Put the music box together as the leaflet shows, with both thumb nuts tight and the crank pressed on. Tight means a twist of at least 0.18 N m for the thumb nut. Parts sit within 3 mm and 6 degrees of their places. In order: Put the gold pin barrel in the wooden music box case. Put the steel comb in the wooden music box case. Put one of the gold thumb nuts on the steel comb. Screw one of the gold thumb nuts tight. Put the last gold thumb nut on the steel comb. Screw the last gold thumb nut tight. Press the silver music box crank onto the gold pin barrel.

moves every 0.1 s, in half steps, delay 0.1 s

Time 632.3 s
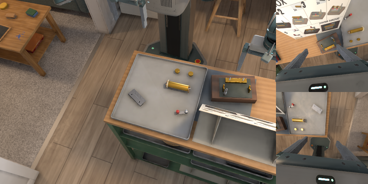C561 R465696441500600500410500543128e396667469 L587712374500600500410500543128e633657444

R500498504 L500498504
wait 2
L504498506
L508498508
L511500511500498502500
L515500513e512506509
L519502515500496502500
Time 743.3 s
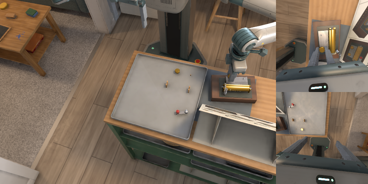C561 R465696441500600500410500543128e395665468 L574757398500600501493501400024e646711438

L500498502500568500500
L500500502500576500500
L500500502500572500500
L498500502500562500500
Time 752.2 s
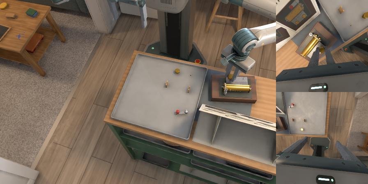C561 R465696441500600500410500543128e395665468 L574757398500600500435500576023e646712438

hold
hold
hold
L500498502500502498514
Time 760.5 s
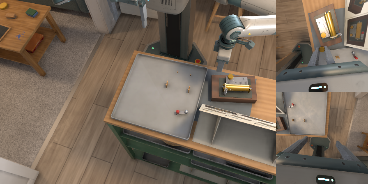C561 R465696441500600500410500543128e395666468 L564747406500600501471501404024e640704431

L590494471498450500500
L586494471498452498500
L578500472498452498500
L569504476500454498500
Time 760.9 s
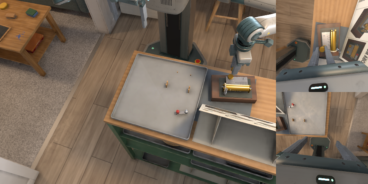C561 R466696441500600500410500543128e395666468 L578747401499600501498501400024e648704441

L557512479500458498500
L545516485500464500500
L531518490498472500500
L518520493498480500500
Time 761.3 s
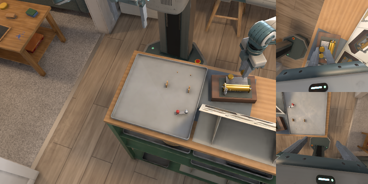C561 R465696441500600500410500543128e395666468 L587749397500600501521501402024e651703447

L508518498
L502516500
L500512502
L500508502
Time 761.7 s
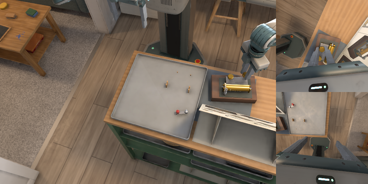C561 R465696441500600500410500543128e395666468 L589752396500600501527501404024e653703450

hold
hold
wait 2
L498500502
hold
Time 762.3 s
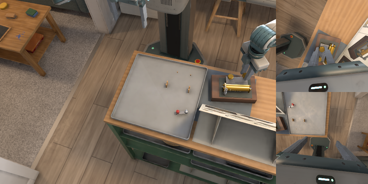C561 R465696441500600500410500543128e395666468 L589753396500600500527500404024e653703450

L498504502
L498504502
L498508502
L498508502
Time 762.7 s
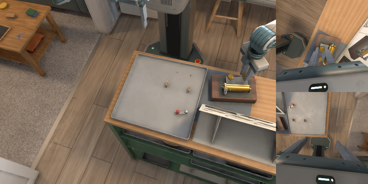C561 R465696441500600500410500543128e395666468 L589754396500600500527501404024e653704450

L500508502
L500506504
hold
L500500502
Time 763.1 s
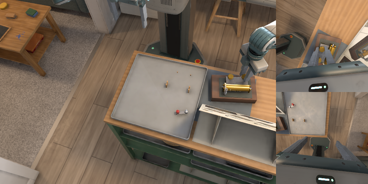C561 R465696441500600500410500543128e395666468 L589756396500600500527501404024e653704450

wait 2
L500500504500520500500
L500500504500546500500
L498500504500582500500
L498500504500608500500
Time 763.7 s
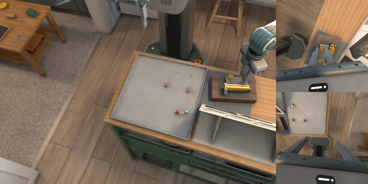C561 R465696441500600500410500543128e395666468 L589756396500600500523501403024e653704450

L498500504500628500500
L500500504500636500500
L500500504500640500500
L500500504500640500500
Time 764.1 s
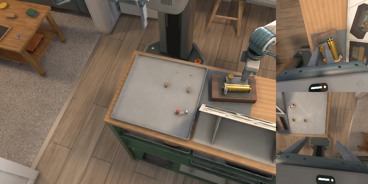C561 R466696441500600500410500543128e395666468 L589756396500600501466500406024e653703450

L500500504500640500500
L500500504500640500500
L500500504500640500500
L500500502500640500500
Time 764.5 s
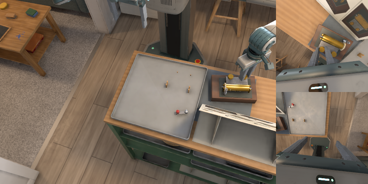C561 R465696441500600500410500543128e395666468 L589756397500600500411500455024e653703450

L500500502500640500500
L500500502500640500500
L500500502500642500500
L498500502500642500500e498508498
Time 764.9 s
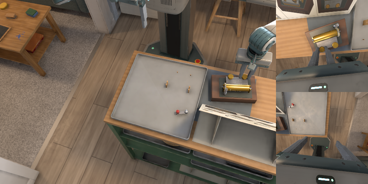C561 R465696441500600500410500543128e395666468 L589756397501600500404500529024e653703450

L498500502500640500500
L498500502500640500500
L498500502500640500500
L498500502500642500500
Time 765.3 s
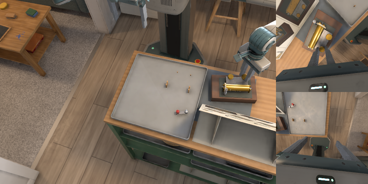C561 R466696441500600500410500543128e395666469 L590756396500600500460500592024e653704450

L498500502500642500500
L498500502500640500500
L498500504500640500500
L498500504500640500500
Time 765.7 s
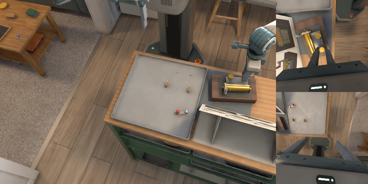C561 R466696441500600500410500543128e395666469 L590756396500600499526501597024e653704450

L498500504500640500500
L498500504502640500500
L498500504500642500500
L498500504500642500500
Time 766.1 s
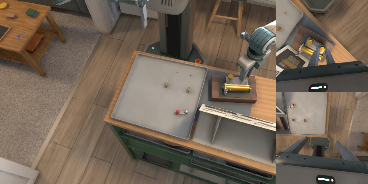C561 R465696441500600500410500543128e395666469 L589756396500600499585501552024e653703451

L498500504500642500500
L498500504500636500500
L498500504500618500500
L498500504500596500500
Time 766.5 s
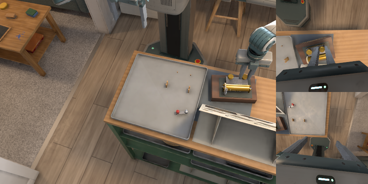C561 R465696441500600500410500543128e395666469 L589756396499600500595501469024e653703451

L500500504500562500500
hold
hold
hold
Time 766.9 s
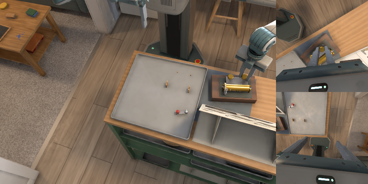C561 R465696441500600500410500543128e395666469 L589756396499600500574501433024e653703451

hold
hold
L500500504500502498514
L500500504500500498510
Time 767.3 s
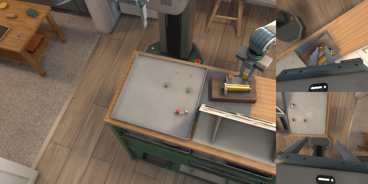C561 R465696441500600500410500543128e395666469 L589756396499600500573501432024e653703451

hold
L498498502500500500500
L498498502500490500500
L498498502500470500500
